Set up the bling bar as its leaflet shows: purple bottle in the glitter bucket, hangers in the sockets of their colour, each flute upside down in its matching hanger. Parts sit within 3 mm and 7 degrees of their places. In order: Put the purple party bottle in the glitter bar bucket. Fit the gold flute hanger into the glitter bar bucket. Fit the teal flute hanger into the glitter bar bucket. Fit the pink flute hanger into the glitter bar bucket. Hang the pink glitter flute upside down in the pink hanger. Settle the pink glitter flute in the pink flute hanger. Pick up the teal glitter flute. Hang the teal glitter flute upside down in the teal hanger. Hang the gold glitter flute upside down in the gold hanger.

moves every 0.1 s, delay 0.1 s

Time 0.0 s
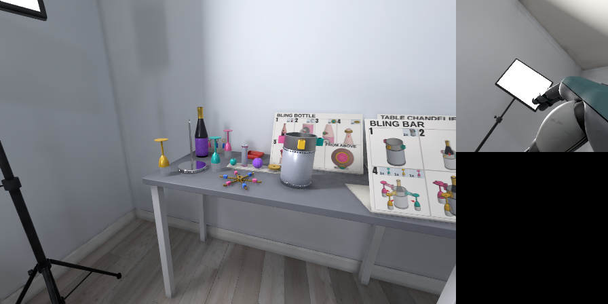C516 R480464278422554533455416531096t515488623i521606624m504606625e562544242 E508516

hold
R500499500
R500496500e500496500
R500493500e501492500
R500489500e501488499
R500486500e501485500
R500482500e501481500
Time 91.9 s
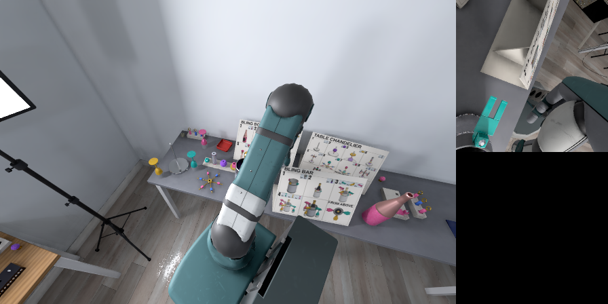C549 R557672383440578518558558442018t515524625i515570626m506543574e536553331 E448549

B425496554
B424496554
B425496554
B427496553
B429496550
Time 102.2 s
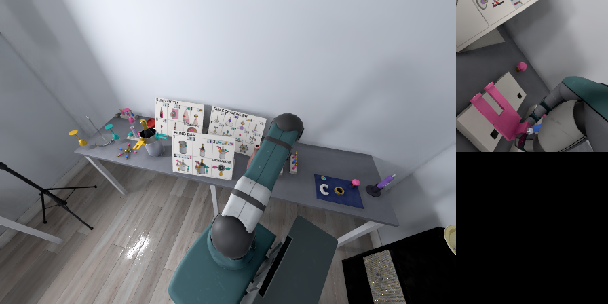C549 R586709415521598495528499596004t515532624i516559625m507544565e545583350 E448549

R477448469499501502500m500501499
R476448470
R475447470
R475446469500500502500
R477448470
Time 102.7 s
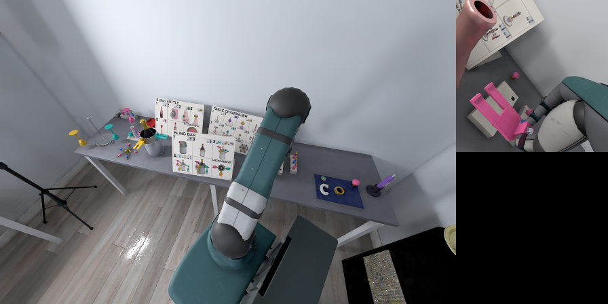C549 R572679398520598495528499596005t515532624i516559625m507545563e532550330 E448549

R479453471499501502500
R482459475
R484464478
R487469482500500501500
R489474485
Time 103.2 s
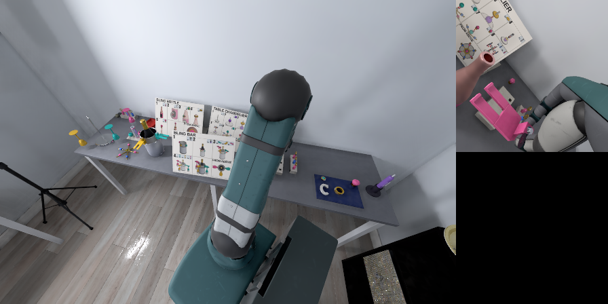C549 R563658385518598495529500596005t515532624i516559625m507545563e519536310 E448549

R494485491
R498494497
hold
hold
B500500501
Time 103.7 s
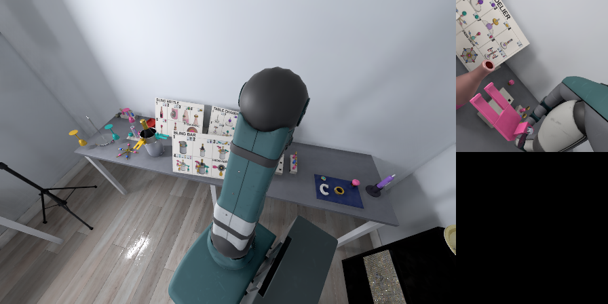C549 R560652382517598495529500596005t515532624i516559625m507545563e516534306 E448549

R500500499 B505500507
B513500519
R498500501 B523501531
R497500502 B532501540
B541501549
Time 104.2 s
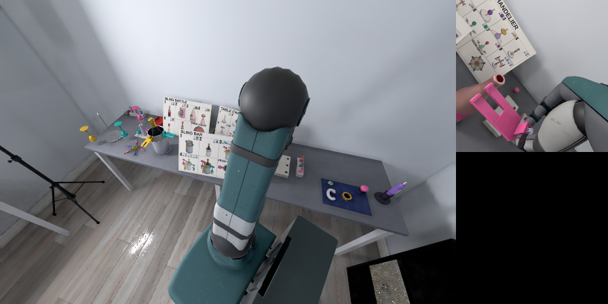C549 R560652382517598495529500596005t515532624i516559625m507545563e514534307 E448549

B547502558
R499500501 B551502568
B553503572
B554503574
B553503574
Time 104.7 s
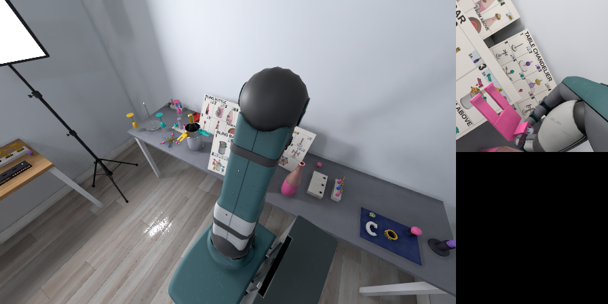C549 R560652382517598495529500596005t515532624i516559625m507545563e513534308 E448549

B551502570
B545502564
B539501555
B531500544
B522500531
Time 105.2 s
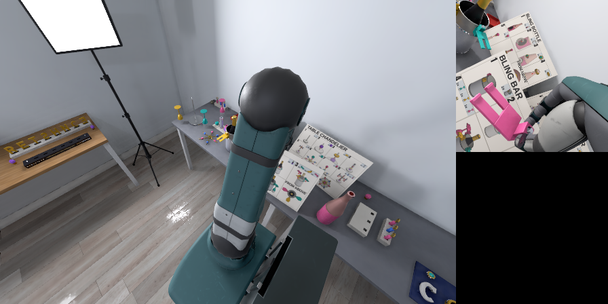C549 R560652382517598495529500596005t515532624i516559625m507545563e515534307 E448549

B512500519
R501500499 B505499507
R502500498 B505499500
B511499496
B519499492
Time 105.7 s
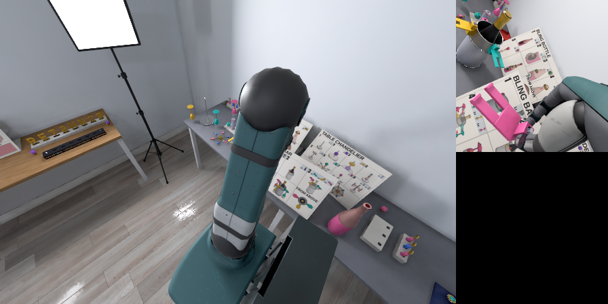C548 R560652382517598495529500596005t515532624i516559625m507545563e515534307 E448549

B526499488
B533499485
B539499481
B545499478
B550498476
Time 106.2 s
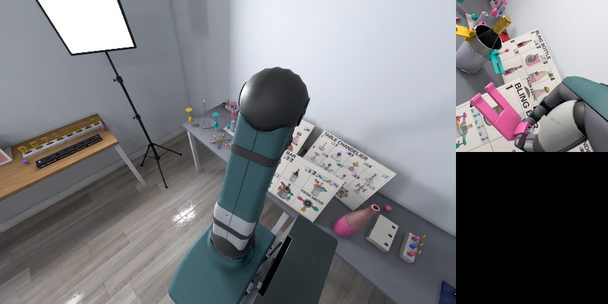C549 R560652382517598495529500596005t515532624i516559625m507545563e515534308 E448549

B556498473
B560498472
B565498471
B568498468
R501500500 B571497466
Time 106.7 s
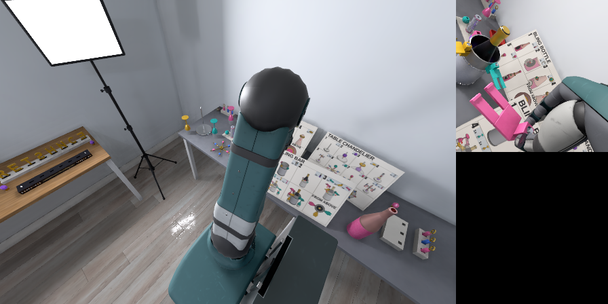C549 R560652382517598495529500596005t515532624i516559625m507545563e514534308 E448549

B573497465
B576497465
B577497465
B578497463
B578497463
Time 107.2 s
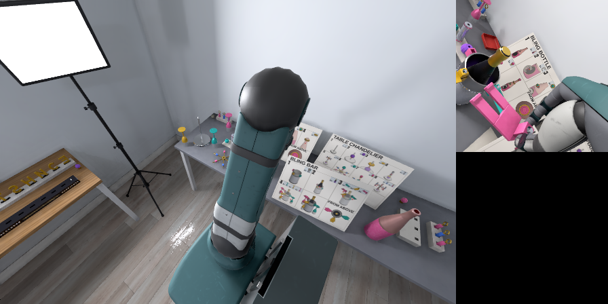C549 R561652382517598495529500596005t515532624i516559625m507545563e514534309 E448549

B577497464
B576497464
B574497465
B572497466
B569498468
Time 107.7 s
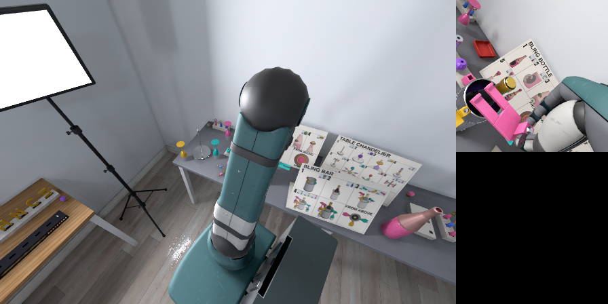C549 R561652382517598495529500596005t515532624i516559625m507545563e514534308 E448549

B565498470
B561498471
B556498473
B551499476
B546499479
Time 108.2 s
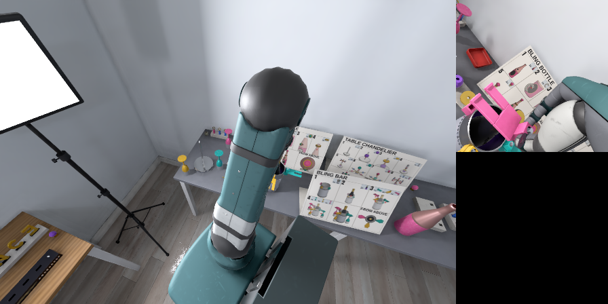C549 R561652382517598495529500596005t515532624i516559625m507545563e515534307 E448549

B541499481
R500499500 B534499484
B528499487
B521499491
R500500499 B514500494
